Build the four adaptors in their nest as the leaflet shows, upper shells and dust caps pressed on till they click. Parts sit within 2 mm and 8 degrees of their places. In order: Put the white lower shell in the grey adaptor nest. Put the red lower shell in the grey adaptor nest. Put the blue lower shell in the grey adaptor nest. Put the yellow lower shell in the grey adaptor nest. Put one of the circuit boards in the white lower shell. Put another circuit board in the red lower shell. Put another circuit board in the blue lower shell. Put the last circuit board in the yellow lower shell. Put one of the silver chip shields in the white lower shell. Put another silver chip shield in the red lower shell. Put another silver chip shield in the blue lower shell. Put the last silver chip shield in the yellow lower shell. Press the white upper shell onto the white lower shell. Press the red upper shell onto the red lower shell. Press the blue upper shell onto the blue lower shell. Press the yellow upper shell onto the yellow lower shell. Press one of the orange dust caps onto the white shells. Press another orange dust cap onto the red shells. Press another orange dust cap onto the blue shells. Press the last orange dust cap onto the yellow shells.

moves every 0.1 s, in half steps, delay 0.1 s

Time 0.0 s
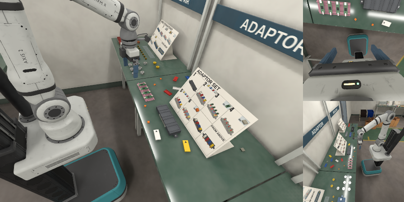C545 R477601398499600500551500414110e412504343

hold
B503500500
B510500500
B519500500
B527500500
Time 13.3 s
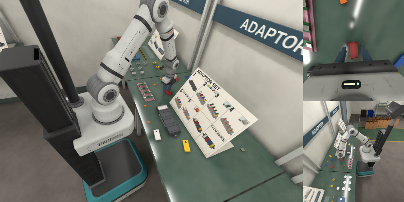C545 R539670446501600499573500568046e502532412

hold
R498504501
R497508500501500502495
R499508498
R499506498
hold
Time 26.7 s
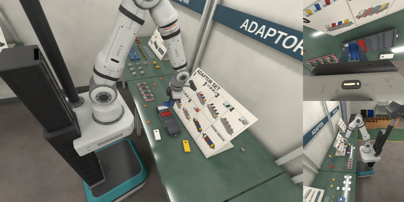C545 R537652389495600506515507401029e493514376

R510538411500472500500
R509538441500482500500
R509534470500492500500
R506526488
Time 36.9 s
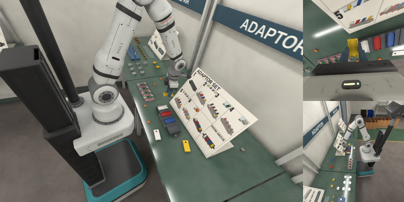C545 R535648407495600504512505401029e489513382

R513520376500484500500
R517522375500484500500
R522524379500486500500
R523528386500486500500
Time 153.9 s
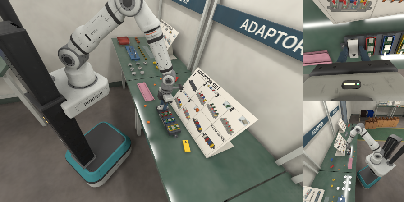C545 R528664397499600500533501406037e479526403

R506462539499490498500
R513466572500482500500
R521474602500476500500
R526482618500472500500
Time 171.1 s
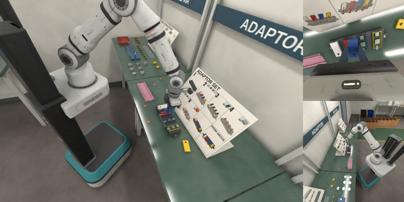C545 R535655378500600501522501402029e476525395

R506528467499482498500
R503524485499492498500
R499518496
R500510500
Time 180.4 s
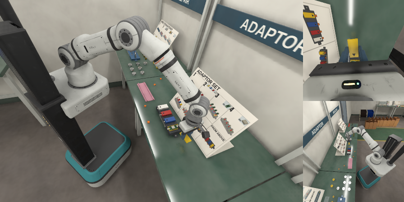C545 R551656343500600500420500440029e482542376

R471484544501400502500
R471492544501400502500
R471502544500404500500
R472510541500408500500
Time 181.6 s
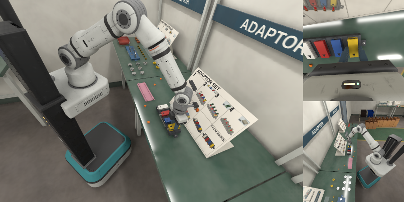C545 R541662358500600500533500406029e481535383

hold
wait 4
R500504500
R500508500
R500510500
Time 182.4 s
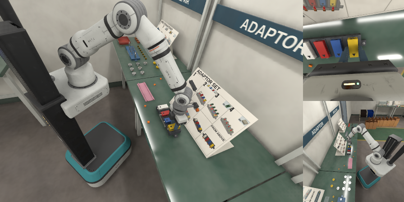C545 R541662358500600500533500406029e481535383

R500508500498498501500
R498506501
R500504503500500500500
R500506500
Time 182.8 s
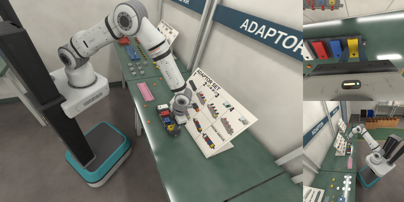C545 R541664358499600499534499406029e482536383

R500508500
R500510500
R500510500
R500506500
R500502500500500503500
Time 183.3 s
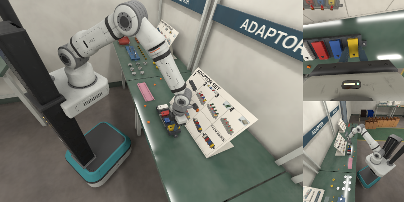C545 R541664358500600499533500406029e482537382

R501496502496500511500
R503494503494500518500
R501494502494500515500
hold
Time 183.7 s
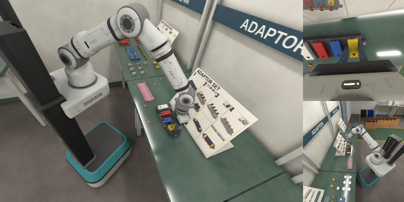C545 R541663358491600496533500406029e483538384

hold
hold
hold
R500502500503500495500
R500504500506500488500
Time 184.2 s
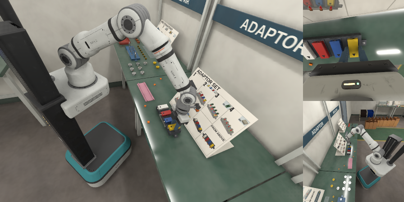C545 R541663358490599496533500406029e484539384

R499504498506500485500
R499504498504500489514
R499502498502500493508
hold
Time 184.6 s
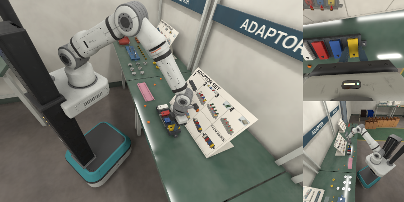C545 R541664358498600499533500406029e482537382

hold
hold
hold
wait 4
R500488503
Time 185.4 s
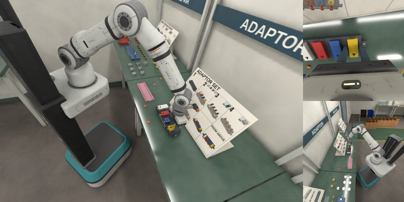C545 R541664358500600500533500406037e482537382

R499476511500504500492
R493468536500512500500
R488470567500522500500
R482474595500532500500
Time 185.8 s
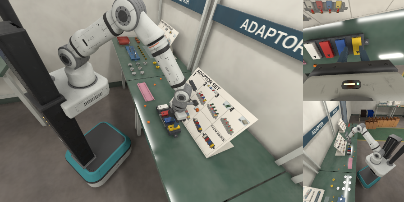C545 R540659363500600500528500404030e480533385

R479480610500538500500
R477486617501542502500
R475490618501544502500
R475494618501546502500
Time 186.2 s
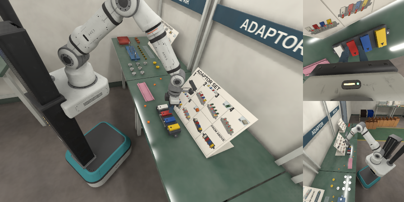C545 R535655387500600500500500400029e477525397

R477496620502548499500
R479498620502548499500
R482500620501550502500
R485504621501552502500
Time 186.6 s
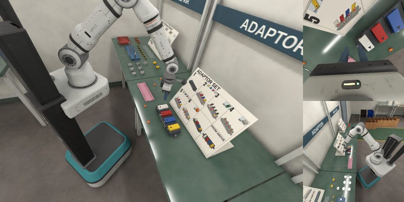C545 R531655412500600500466500406029e475521411

R488508621502552499500
R491510621502550499500
R492512620501550502500
R497514619501550502500
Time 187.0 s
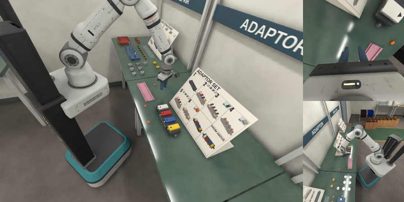C545 R528656438500600500434500425029e475522426

R497514619502548499500
R498516621502546499500
R501520621502546499500
R502524617501542502500
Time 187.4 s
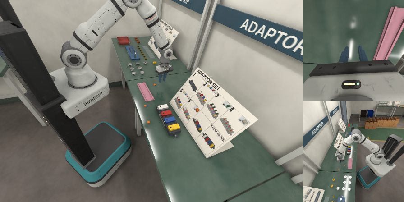C545 R528660463500600500412500452029e475526441

R500526608501538502500
R500528588502530499500
R499530568502522499500
R499528540502514499500
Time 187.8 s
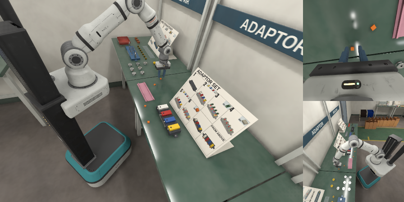C545 R528666484500600500403500476029e476535454

R500524516
R501516504
R500508500
R502504499
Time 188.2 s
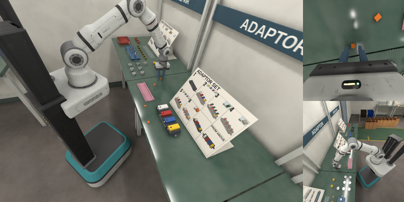C545 R528670488500600500402500480029e477539458

hold
hold
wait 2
R498502501500504500500
R498506501500506500495
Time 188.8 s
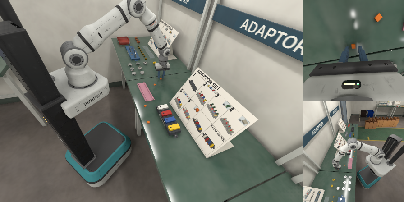C545 R528670488500600501402500480029e478540458

R498508501
R499508498
hold
hold
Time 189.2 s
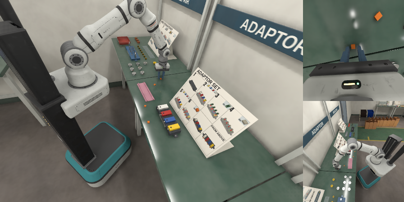C545 R528672488500600501401500483024e478541458

R500500500500500500496
hold
R500500500500500500480
hold
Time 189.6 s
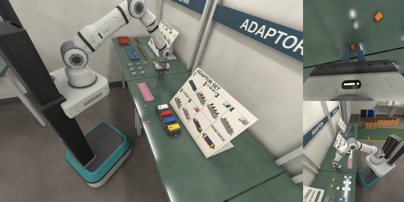C545 R528672488500600501401500483020e478541458

hold
hold
hold
hold
R500484497500498500500
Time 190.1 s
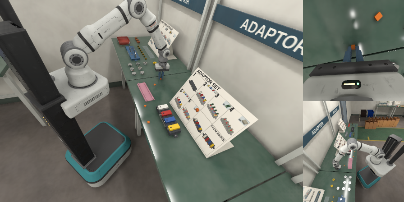C545 R528672488500600501401500483012e478541458

R498468488500494500500
R494454461500480500500
R489452429500464500500
R486456400501450502500
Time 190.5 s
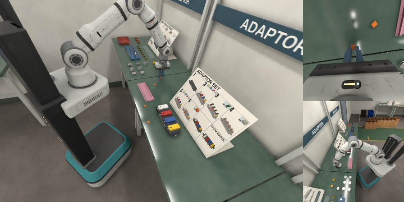C545 R527665483500600501404501473012e476536455

R485466383500440500500
R483474375498436501500
R482478373498436501500
R480484374498434501500
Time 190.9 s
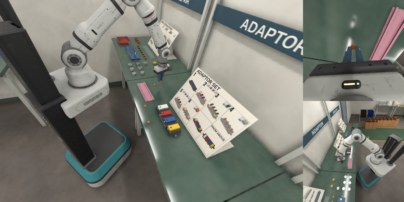C545 R524658458500600501424501435012e473525441

R480488374497434500500
R482494373497434500500
R483496372500434500500
R483502372500434500500
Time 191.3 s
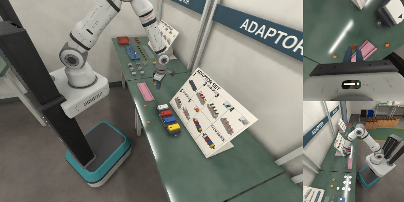C545 R519656431500600501463500407012e472519426

R482504373497434500500
R481510379497436500500
R484516386498440501500
R487524405498450501500
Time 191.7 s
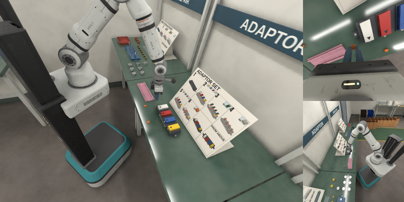C545 R516658405500600501509501400012e471517410

R490528428498462501500
R494528458499476498500
R498526481499488498500
R499518493
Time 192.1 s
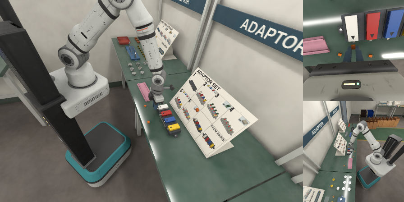C545 R514663392499600500532500405012e473520400

R502510499
R500504500
hold
hold
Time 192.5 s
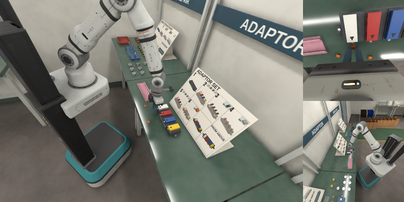C545 R514665392500600500533500406012e475522400

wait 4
R504500502
R507500505
R507500505
R508500504
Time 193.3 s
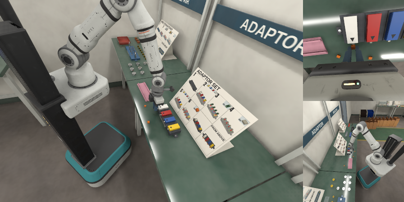C545 R515665392500600500533500406012e475522400

R511500504
R512500506
R511500504
R508500501
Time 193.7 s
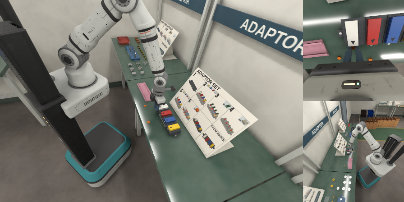C545 R517665393499600500533500406012e476523401

R503500500
R497500500
hold
hold
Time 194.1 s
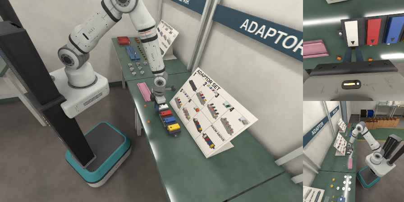C545 R517665393500600500533500406012e476523401

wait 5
R500500500500500500514
R500500500500500500508
hold
hold
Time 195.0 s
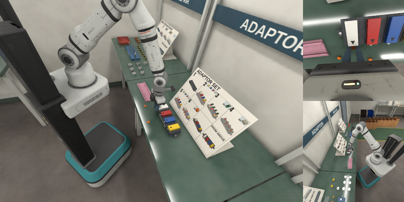C545 R517665393500600500533500406020e476523401

R500490500
R500476500
R499464511500512500509
R499460534500534500500
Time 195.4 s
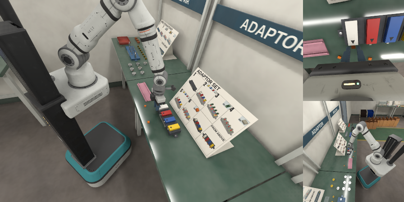C545 R517663393500600500533500406020e474521401

R500462560500560500500
R497472582501582502500
R496484596501596502500
R498492602500602500500
